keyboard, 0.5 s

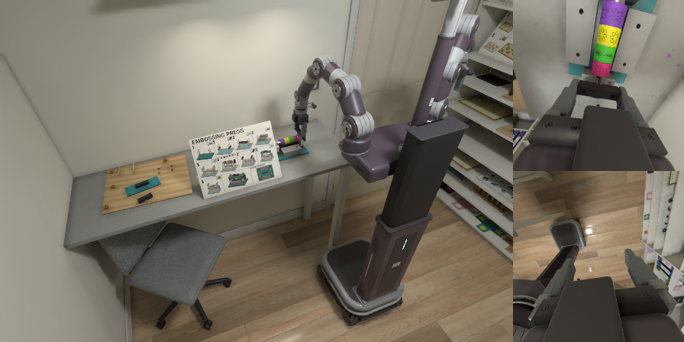R 943 764 1476, 0 100 0, 94 0 34, 94. L 196 981 1489, 0 100 0, -34 0 94, 71. Base. Camera 1094, -3 65 76, 100 5 0

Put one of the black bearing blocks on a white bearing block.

L> f7 s1 x10
